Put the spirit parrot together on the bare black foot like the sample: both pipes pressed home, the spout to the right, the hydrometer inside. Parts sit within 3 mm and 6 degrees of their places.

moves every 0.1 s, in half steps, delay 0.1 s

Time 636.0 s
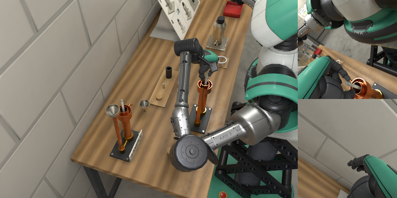C550 R505662533500600500406500534096t515488623i521606624m504606625r487607622l472604602e589669547 L547695439501600505422503437009t515470624i515437625m507456574r490460566l479461560e519677347

L501500496t500498500i500501500r500500499l500500499
Lt500499500i500501500m500500499r500500499
Lt500496500i500504500m500500501r500499500l500500501
Lt500496500m500500501r500500501l500500501
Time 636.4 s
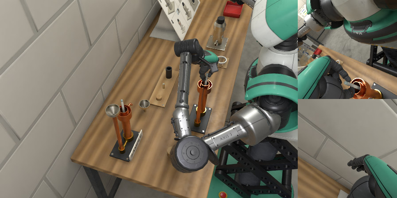C550 R505662533500600500406500534096t515488623i521606624m504606625r487607622l472604602e589669547 L547695439501600505422503438004t515467624i516439625m506456573r490460565l479461559e520677346

Lt500496500i501504500
Lt500496500i501505500
Lt500495500
Lt500498499i500502499m500500499r500500499l500500499
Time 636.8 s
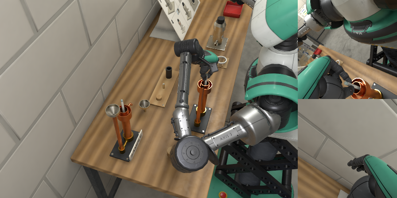C550 R505662533500600500406500534096t515488623i521606624m504606625r487607622l472604602e589669547 L547695439501600505422503437000t515463625i516443626m506456575r490460566l479461560e520677346

Lm500500498r500500498
Lm500500497l500500498
Lr500500498
hold
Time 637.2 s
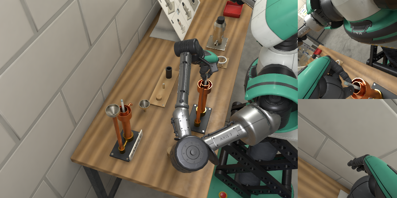C550 R505662533500600500406500534096t515488623i521606624m504606625r487607622l472604602e589669547 L547695439501600505422503438000t515463624i516443625m506456572r490460564l478461558e520677346

hold
L502498498
L505498497
L507498495
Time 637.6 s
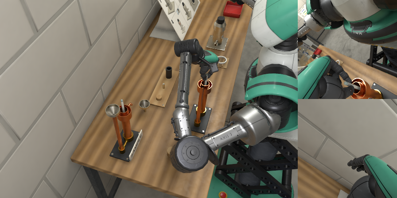C550 R505662533500600500406500534096t515488623i521606624m504606625r487607622l472604602e589669547 L547695438501600505422503438000t515463624i516443625m506456572r490460563l478461558e520677346

L507498493500500498500
L505500493
L505500495
Li500501500
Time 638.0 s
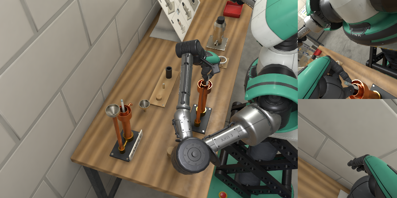C550 R505662533500600500406500534096t515488623i521606624m504606625r487607622l472604602e589669547 L548695437501600505422504437000t515463624i516443625m506456572r490460563l478461558e520677345

hold
L499500504
L497500506i500502499
L495500507
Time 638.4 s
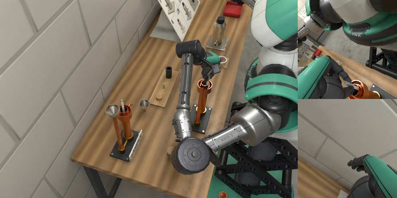C550 R505662533500600500406500534096t515488623i521606624m504606625r487607622l472604602e589669547 L548695438502600505422504438000t515463624i516443626m506456572r490460563l478461558e520677345

L493500507t501498500
L493500507e499492506
L495500507
hold
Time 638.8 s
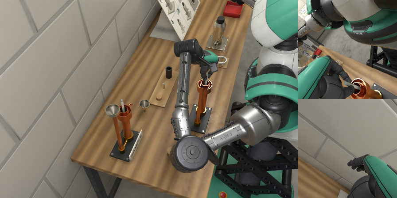C550 R505662533500600500406500534096t515488623i521606624m504606625r487607622l472604602e589669547 L547695439502600505422504438000t515463625i516443625m506456572r490460563l478461558e520677346

hold
hold
L500498500
L500496500
hold
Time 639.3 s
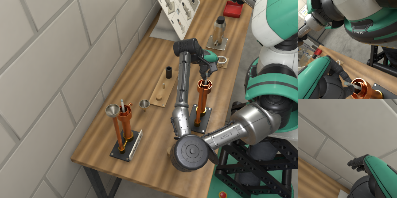C550 R505662533500600500406500534096t515488623i521606624m504606625r487607622l472604602e589668547 L547695439502600505422504438000t516463625i516443625m506456572r490460563l478461558e520677347

L500496502502500502500
L500498502501500504500
hold
hold
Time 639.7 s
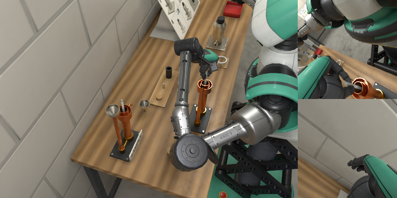C550 R505662533500600500406500534096t515488623i521606624m504606625r487607622l472604602e589668547 L547695440500600505422503438000t516463625i516443625m506456572r490460563l478461558e519676347

L500502498
L502504498
L504504501
L505502505500500502500
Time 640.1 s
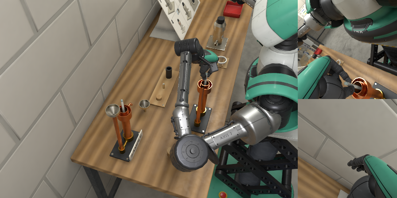C550 R505662533500600500406500534096t515488623i521606624m504606625r487607622l472604602e589668547 L547695440500600505422503438000t516463625i516443625m506456572r490460563l478461558e520676347

L505500507
L507500507498500502500
L505500507t499498499
L505498507
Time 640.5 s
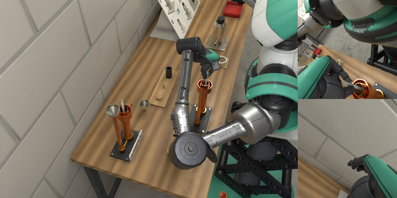C550 R505662533500600500406500534096t515488623i521606624m504606625r487607622l472604602e589668547 L548695441499600504422501438000t516463625i516443625m506456572r490460563l478461558e519676348

hold
hold
L498500498
L497500493
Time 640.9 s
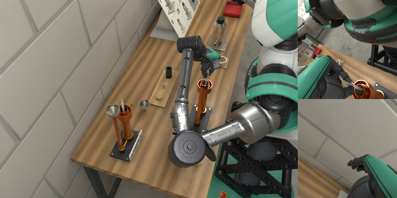C550 R505662533500600500406500534096t515488623i521606624m504606625r487607622l472604602e589668547 L548695442499600504422501438000t515463624i516443625m506456572r490460563l478461558e518676350

L496500491
L496500491
L496500491
L495500493
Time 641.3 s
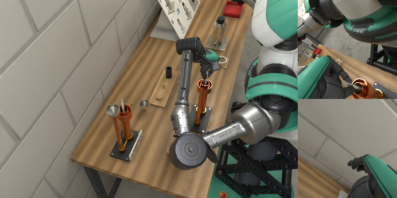C550 R505662533500600500406500534096t515488623i521606624m504606625r487607622l472604602e589668547 L547695440499600504422502438000t515463624i516443625m506456572r490460563l478461558e519676348

L497500495
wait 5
L500500500
hold
hold
L501500504
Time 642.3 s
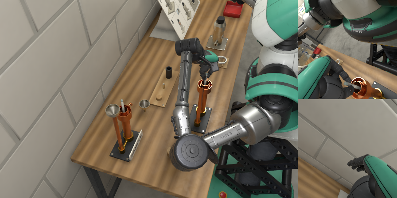C550 R505662533500600500406500534096t515488623i521606624m504606625r487607622l472604602e589668547 L547695439499600504422502438000t515463624i516443625m506456572r490460563l478461558e519676347

L501500508
L500500512
L500502512
L502502513
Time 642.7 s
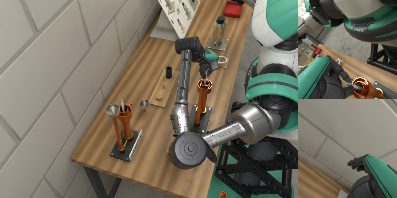C550 R505662533500600500406500534096t515488623i521606624m504606625r487607622l472604602e589668547 L547695441499600504422501438000t515463624i516443625m506456572r490460563l478461558e519676349

L502500511
hold
hold
L501500496
